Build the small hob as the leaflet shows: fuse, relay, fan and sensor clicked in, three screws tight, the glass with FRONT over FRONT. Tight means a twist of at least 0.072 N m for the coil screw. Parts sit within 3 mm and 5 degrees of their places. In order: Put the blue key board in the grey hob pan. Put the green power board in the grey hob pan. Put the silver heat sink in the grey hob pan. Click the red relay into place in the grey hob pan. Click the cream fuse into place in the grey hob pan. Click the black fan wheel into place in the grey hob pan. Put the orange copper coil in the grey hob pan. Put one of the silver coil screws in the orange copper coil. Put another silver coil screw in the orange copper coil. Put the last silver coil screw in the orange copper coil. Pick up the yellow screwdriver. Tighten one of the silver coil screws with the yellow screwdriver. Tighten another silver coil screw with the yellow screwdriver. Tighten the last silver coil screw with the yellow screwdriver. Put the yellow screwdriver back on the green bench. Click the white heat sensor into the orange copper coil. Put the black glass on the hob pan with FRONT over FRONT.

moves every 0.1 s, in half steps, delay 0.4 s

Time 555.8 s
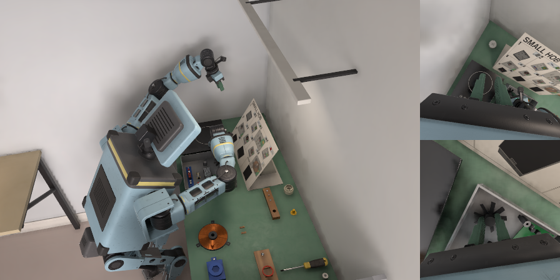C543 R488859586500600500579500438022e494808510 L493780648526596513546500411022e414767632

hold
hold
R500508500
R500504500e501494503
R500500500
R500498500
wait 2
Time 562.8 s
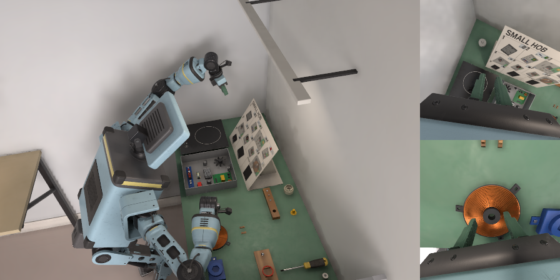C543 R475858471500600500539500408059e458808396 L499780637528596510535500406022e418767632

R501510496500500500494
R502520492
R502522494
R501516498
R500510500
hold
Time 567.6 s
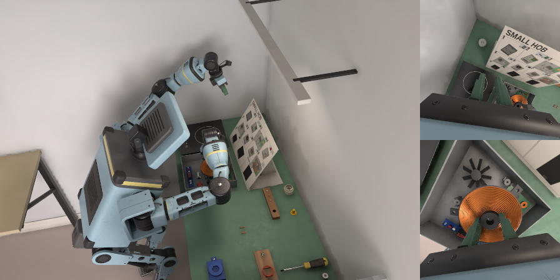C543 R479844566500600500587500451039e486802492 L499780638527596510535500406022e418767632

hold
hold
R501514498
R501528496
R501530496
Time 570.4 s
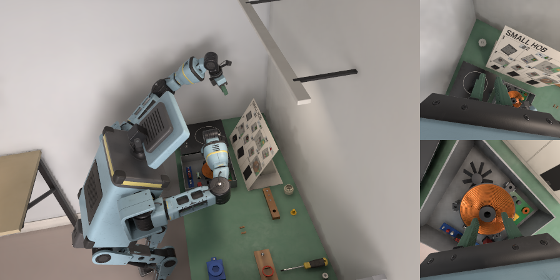C543 R481845563500600501588500453050e488802486 L499780638528596510535500406022e418767632

R543500398500496500500e502500396
R547500399
R552502401499496502500
R564504411497496501500
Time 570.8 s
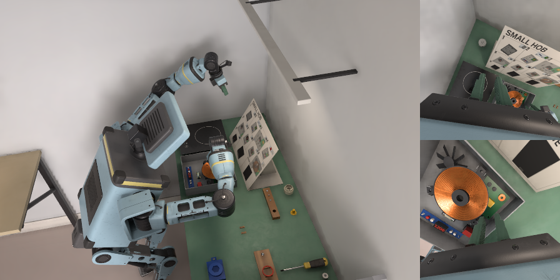C543 R490843542500600500589500455021e491803465 L499780637528596510535500406022e418767632

R577506428498496499500
R593510452498496499500
R604512476e502496507
R609514499500496500500e508494534
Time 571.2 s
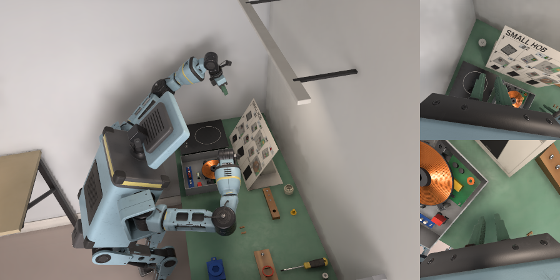C543 R500843520500600501591501458021e489805445 L499780637528596510535500406022e418767632

R610514518e512494561
R603516524499496497500
R595518526
R574524519
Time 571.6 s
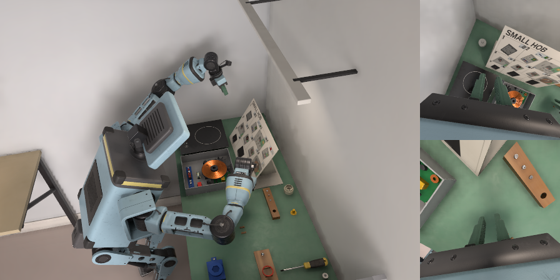C543 R521846511499600500592501460021e489805445 L499780637527596510535500406022e418767632

R546534513
R523536507499498497500
R507530504
R501516504501500498500
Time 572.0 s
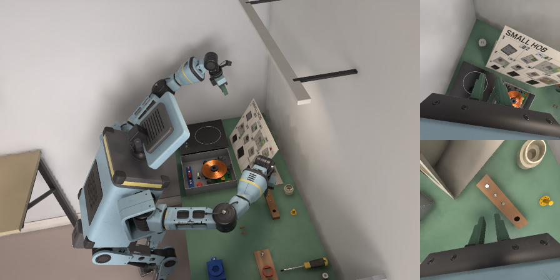C543 R542850515499600500593501462021e491805461 L499780638528596510535500406022e418767632

R501506503
hold
hold
hold
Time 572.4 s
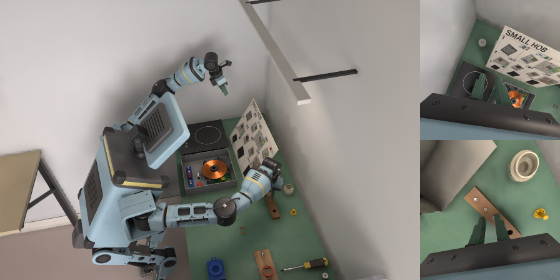C543 R546856516499600500593500463021e491807464 L499780637527596510535500406022e418767632

hold
R502510492500500500497
R507518485500500500496
R506518487
R504514495
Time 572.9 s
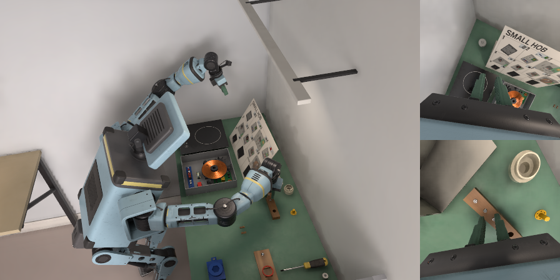C543 R547857517500600500593500463021e491808464 L499780637528596510535500406022e418767632

R503508499
hold
hold
R500504500500500500497
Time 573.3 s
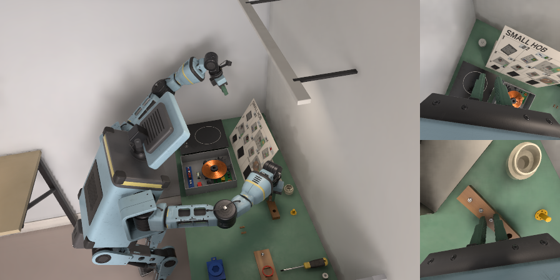C543 R548860514500600500593500463017e491809463 L499780637528596510535500406022e418767632

R500504500500500500508
R503504499500500500497
hold
hold
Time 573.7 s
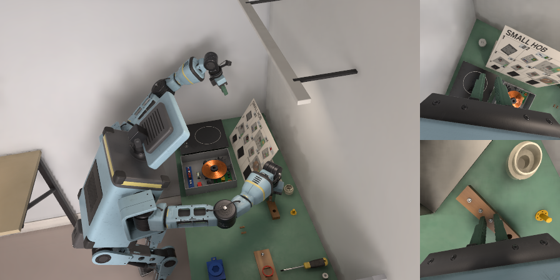C543 R548860514500600500593501463014e491809463 L499780637528596510535500406022e418767632

R500504500498500499497
hold
hold
R500502500
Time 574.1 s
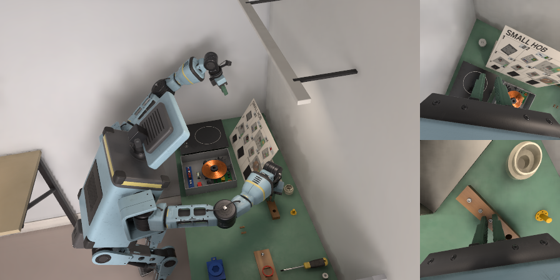C543 R548860514499600501593501463011e491809463 L499780638528596510535500406022e418767632

R500490500
R500476500
R500458500
R500452500
R500462500
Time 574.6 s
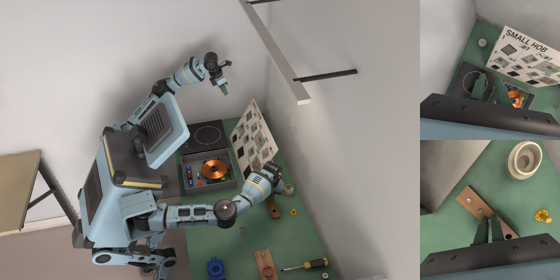C543 R548859514499600500593500463008e491809463 L499780638527596510535500406022e418767632

R500476500
R500488500
hold
hold
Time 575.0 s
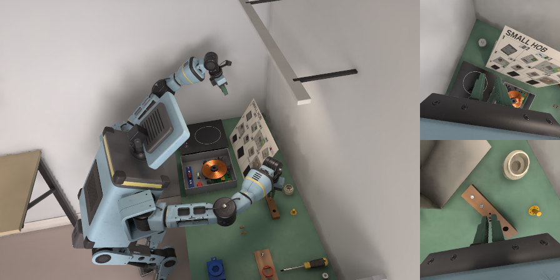C543 R548851514500600500593500463008e491805463 L499780638528596510535500406022e418767632

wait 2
R486492498500506500500e499492483
R468484496500510500500e497490463
R444476491501518498500e497492442
R423474486502524501500
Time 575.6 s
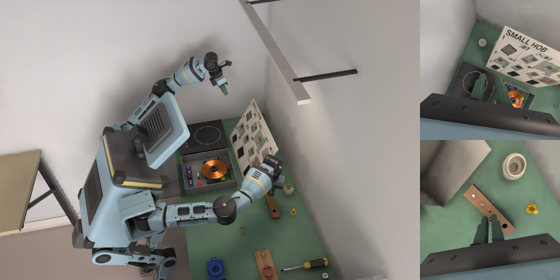C543 R548849514500600500593500463008e491804464 L499780637528596510535500406022e418767632

R405478482501528503500
R396484484501530503500
R391494486499532502500
R394498498499534502500e489502457
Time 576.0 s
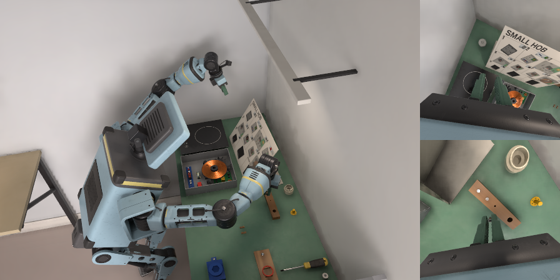C543 R539845513501600500589499454008e491803452 L499780638527596510535500406022e418767632

R409502524499536502500
R429504553501536503500
R453506582501534503500
R474504601500532500500
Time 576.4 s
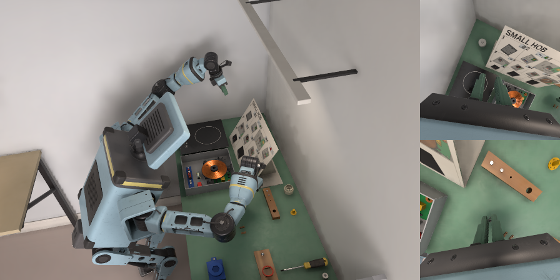C543 R516842510501600500576499435008e488804440 L499780637528596510535500406022e418767632

R485506608500532500500
R488506610500530500500e503492602
R490506610502530501500e497490604
R491504608502530501500e490492606
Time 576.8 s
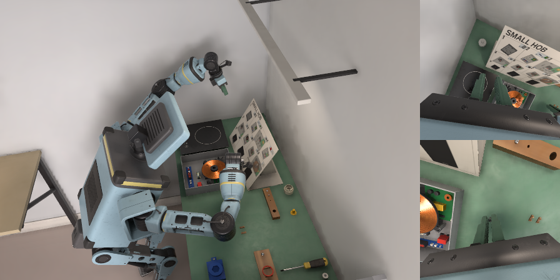C543 R503843523500600500556500417008e491804453 L499780637527596510535500406022e418767632

R491504602500528500500
R494502592501524498500
R495502576503520499500
R496502558503516499500
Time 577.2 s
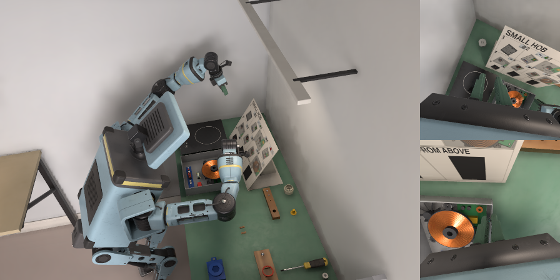C543 R501844547499600500535500406008e490803476 L499780637527596510535500406022e418767632

R498502539501510498500
R498502525501506498500
hold
R501500503
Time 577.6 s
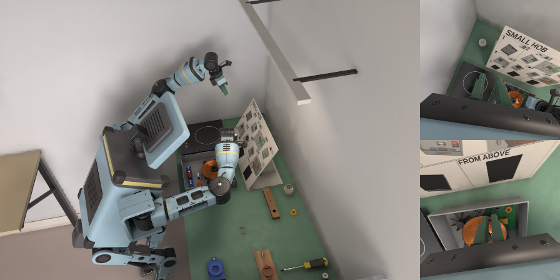C543 R499845566499600500518500402008e486802493 L499780638527596510535500406022e418767632

hold
hold
hold
R501512498
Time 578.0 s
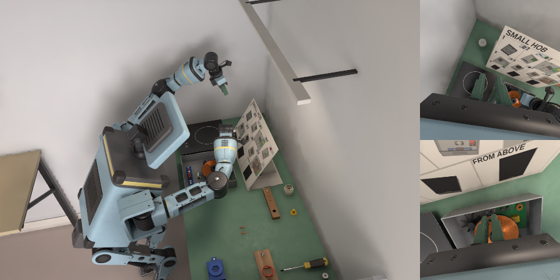C543 R499845570500600500514500401008e484802496 L499780638528596510535500406022e418767632

R501526498
R501530498
R501524498
R501522498
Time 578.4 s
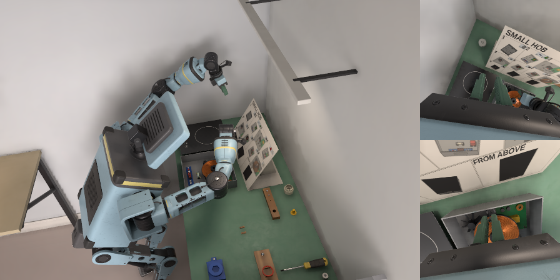C543 R499846570500600500515500401008e484803496 L499780638528596510535500406022e418767632

R500520500
R500516500e501502498
R500512500
hold
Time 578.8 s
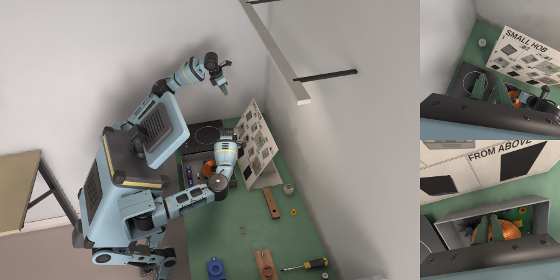C543 R499852570500600500515500401008e485806496 L499780638528596510535500406022e418767632

hold
hold
hold
hold
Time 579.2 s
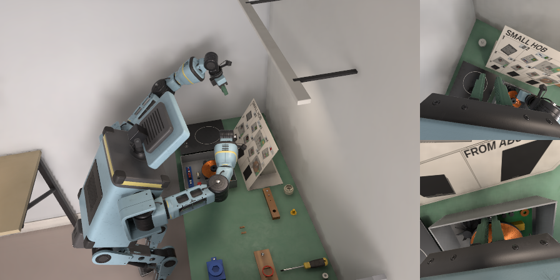C543 R499855570500600500514500401008e485807495 L499780637528596510535500406022e418767632

R500500500500500500507
hold
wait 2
R500492500
R500476500
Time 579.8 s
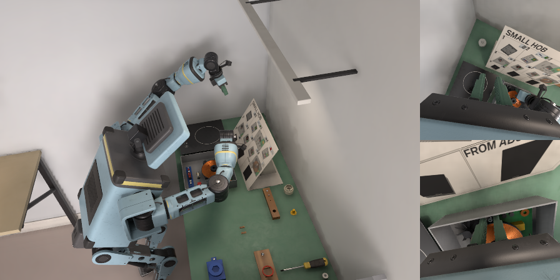C543 R499855570500600500514500401015e485807495 L499780638528596510535500406022e418767632

R502460492500496500500
R504450480500490500500
R506456462503480499506
R509474440501468498500
R513490420501458498500e524496417
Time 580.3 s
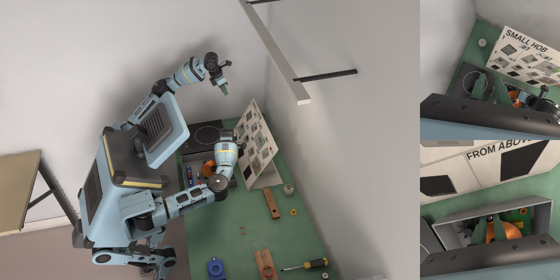C543 R499850569500600500516500401015e485804495 L499780638528596510535500406022e418767632

R515498406501450498500e523502402
R516498398501446498500e517506394
R516500396503446499500e509508392
R519502399503444499500e502508396
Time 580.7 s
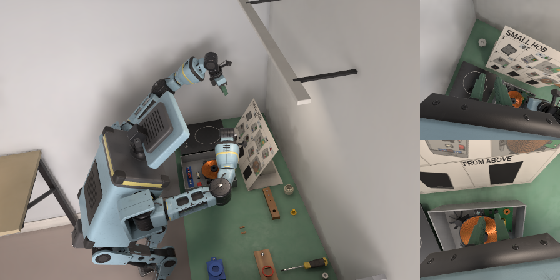C543 R501843557501600501537501407021e489802482 L499780638528596510535500406022e418767632

R523502400501442498500e495508404
R535504410501442498500e490508413
R553506426501442498500
R571512449501442498500
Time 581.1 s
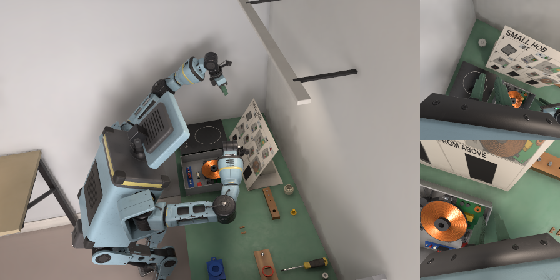C543 R505843535503600504572501430021e491804459 L499780637528596510535500406022e418767632

R588514473503444499500
R597516491503448499500
R600516502503454499500
R589520509503460499500
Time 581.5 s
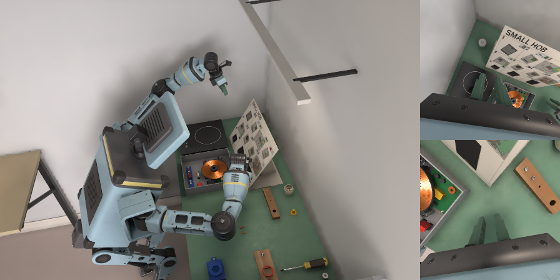C543 R516845518502600507595500467021e489805444 L499780637528596510535500406022e418767632

R575526515501470498500
R557532518501480498500
R540534521501490498500
R526530519501496498500
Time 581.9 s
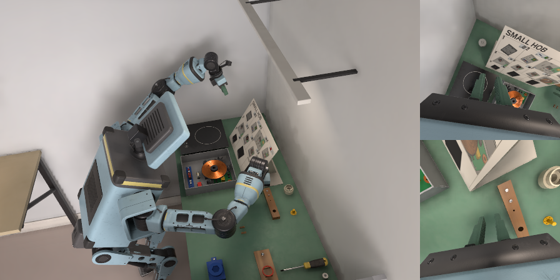C543 R536848518499599510600501502021e491807453 L499780638528596510535500406022e418767632

R516522516
R508512509
R503506505
hold
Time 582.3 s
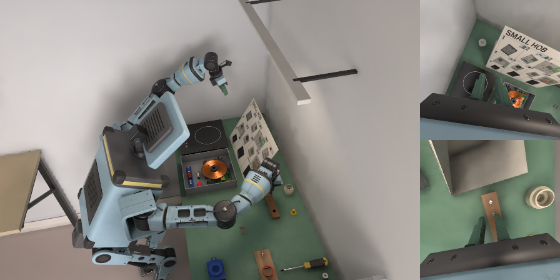C543 R546855521498599511599501512021e491809463 L499780638527596510535500406022e418767632

hold
hold
hold
R498508499500500500497
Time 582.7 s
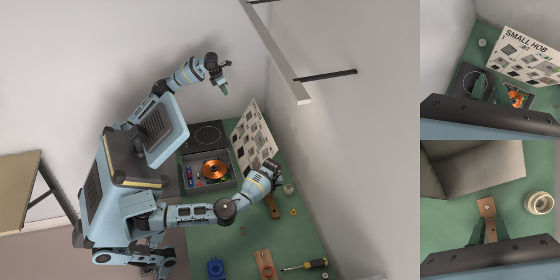C543 R547857522498599510599500512021e491809465 L499780637528596510535500406022e418767632

R497514501500500500496
R500516500e501500498
R500510500
R500504500
hold
R500504500500500500497
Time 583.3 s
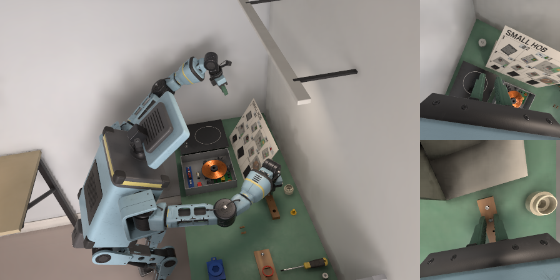C543 R546859523498599510599500512017e491810465 L499780637528596510535500406022e418767632

hold
R500504500500500500497
hold
R502504501500500500497
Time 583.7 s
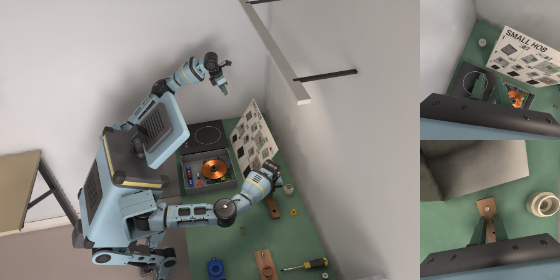C543 R546860523498599510599500512015e491810465 L499780637528596510535500406022e418767632

hold
R502504501500500500497
hold
R500502500
